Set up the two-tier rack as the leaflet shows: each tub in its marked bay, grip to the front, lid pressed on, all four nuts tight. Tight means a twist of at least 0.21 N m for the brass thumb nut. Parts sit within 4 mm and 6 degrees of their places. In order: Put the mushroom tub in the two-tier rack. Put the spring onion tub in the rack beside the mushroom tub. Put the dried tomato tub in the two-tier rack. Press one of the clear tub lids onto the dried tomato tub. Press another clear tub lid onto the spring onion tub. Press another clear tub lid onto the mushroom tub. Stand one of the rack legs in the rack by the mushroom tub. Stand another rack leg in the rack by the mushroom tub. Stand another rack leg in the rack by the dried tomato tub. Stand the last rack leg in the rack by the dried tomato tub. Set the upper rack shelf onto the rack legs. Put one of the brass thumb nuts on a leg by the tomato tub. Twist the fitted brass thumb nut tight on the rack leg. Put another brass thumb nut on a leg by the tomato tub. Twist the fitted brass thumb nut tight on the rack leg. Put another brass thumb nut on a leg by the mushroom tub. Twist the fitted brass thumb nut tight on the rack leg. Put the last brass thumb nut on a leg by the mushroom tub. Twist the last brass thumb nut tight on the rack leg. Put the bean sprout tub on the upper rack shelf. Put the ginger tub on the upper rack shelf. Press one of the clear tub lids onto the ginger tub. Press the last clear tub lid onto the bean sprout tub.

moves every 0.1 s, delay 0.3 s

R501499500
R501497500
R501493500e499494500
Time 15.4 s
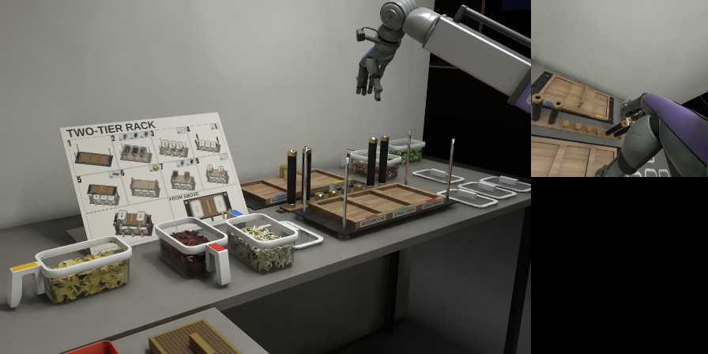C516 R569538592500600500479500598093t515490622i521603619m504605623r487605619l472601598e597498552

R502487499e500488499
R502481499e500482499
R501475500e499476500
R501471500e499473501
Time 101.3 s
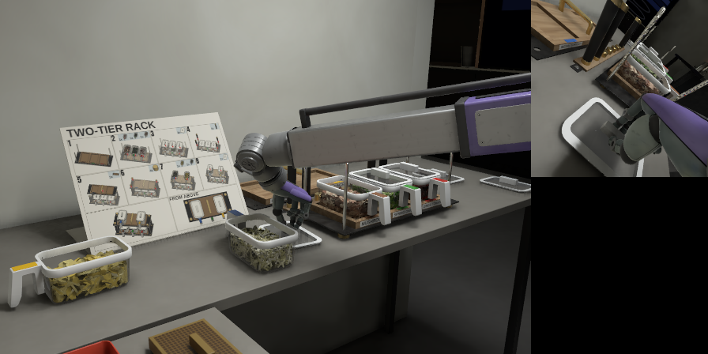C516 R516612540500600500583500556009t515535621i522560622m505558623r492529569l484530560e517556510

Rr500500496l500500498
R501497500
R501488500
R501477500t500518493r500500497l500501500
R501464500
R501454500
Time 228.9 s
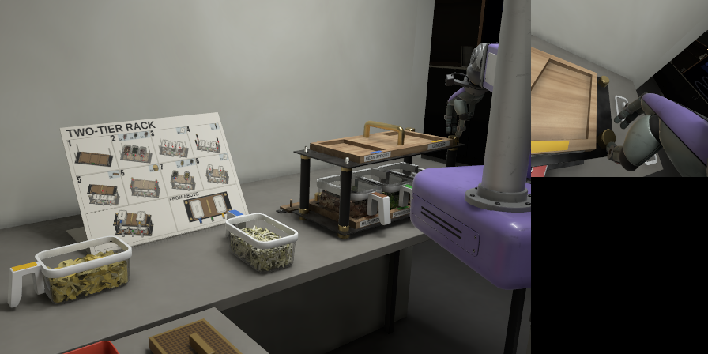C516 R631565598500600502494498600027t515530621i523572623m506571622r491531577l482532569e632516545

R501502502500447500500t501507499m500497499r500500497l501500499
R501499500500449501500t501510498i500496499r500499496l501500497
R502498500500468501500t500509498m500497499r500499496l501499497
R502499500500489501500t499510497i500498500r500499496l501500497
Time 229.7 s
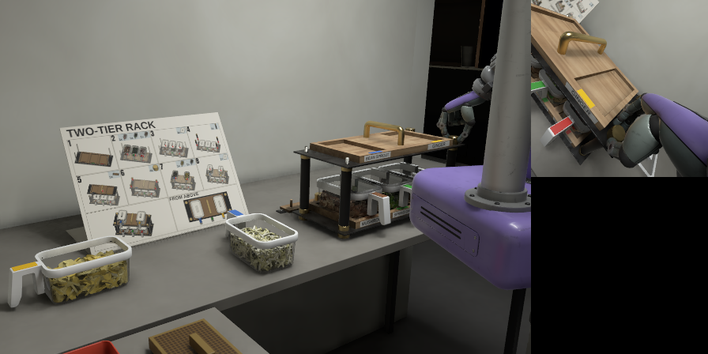C516 R631568597500600501424500565021t518531621i523567622m506568622r492530573l482531566e647518557

R502499498500515500500t499513496i499491498m500490497r500500497
R501499498500526500500t499513495m499489496r500500497l501500499
R500499498500532500500t500514495i499490498m499488496
R500499498500534500500t502515494i498490498m499487495r500500497l501500499
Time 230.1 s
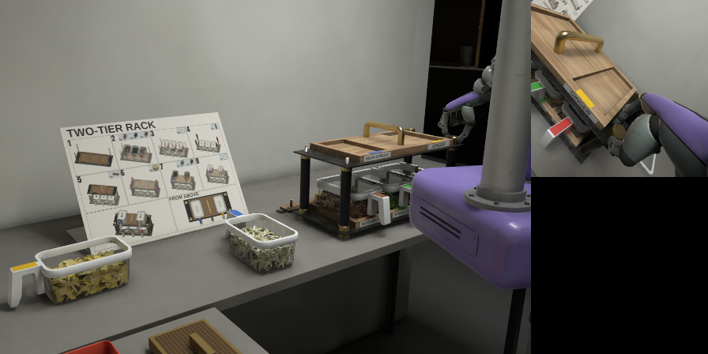C516 R631568596500600501431500572020t517533621i524568623m507569622r492530571l482531563e646518555

R500499498500534500500t504517494m500486495l501500499
R500499498500533499500t505518493i498489498m500485495r500500497
R500499498500534499500
R501499499501532499500t506519492i497489497m499483494r500500497l501500499
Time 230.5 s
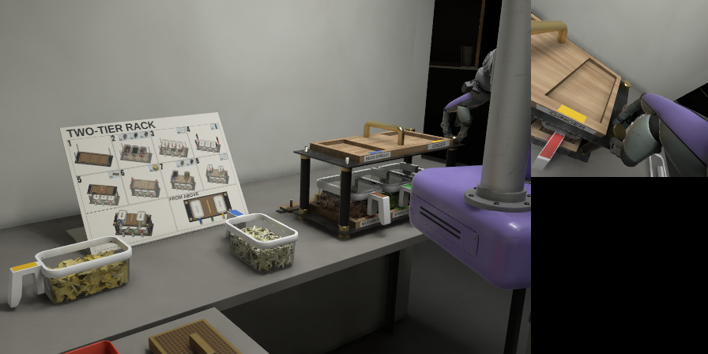C516 R630568596499600500470500596019t514534621i524566623m506570623r492530569l483531562e637518546

R502499499501521499500t506520492i497489497m498481493
Rt507521490m498481492r499500497l501500499
Rt508522490i497489497m498480492
Rt510524489r499500497l501500499
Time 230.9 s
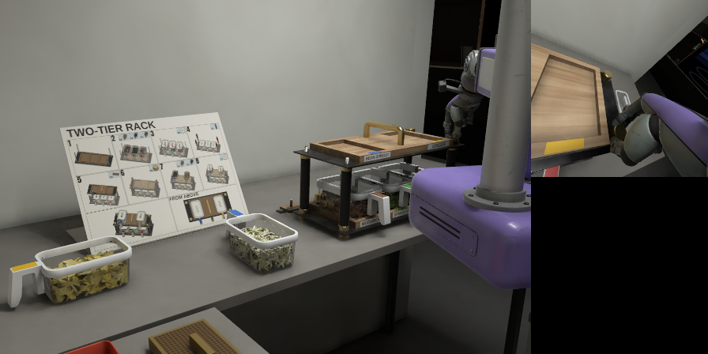C516 R629568596500600501510499599018t514534621i524565622m507571623r492530567l483531560e627518543

Rt510524488i497488496m499479491
Rt505513495i499494498m500489496r500500499
R504499500500500500500t499500500i501500500m501500500r500500501l500500501
R504499501500499500500t500499500i500501500m499501500
R504499503500497500500m499501500
R503499503499486500500t500500499i499501500m499501500
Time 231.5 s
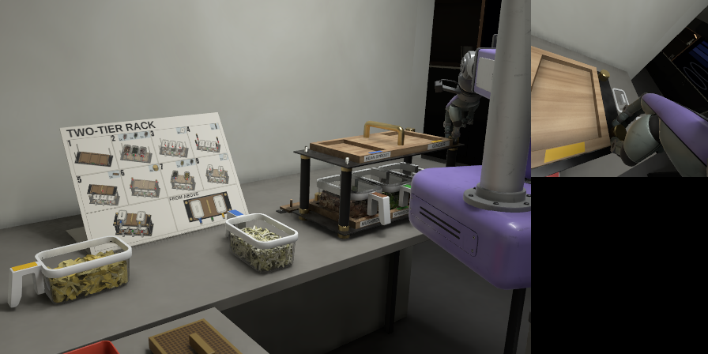C516 R629568596500600501510499599019t513534621i525565622m507571623r492529566l483531559e627518543

R502500502499468500500i499501500m500502500
R502500501500454500500t498501499i500502500m500502500
R502499501500447501500m500501500
R501499500500450501500t501498501i500499501m500496500r499502511l500501511
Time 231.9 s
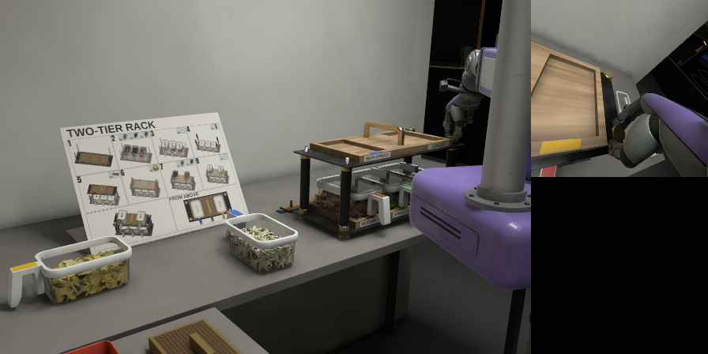C516 R630568597500600499488501599025t515529621i524567622m506572623r492529567l482531559e633518546

R501499501500461501500m500495500
R501499500500476501500i499497500m500495500
R501499499i499494499m500495500l500501504
R502499497i500492499m500495500
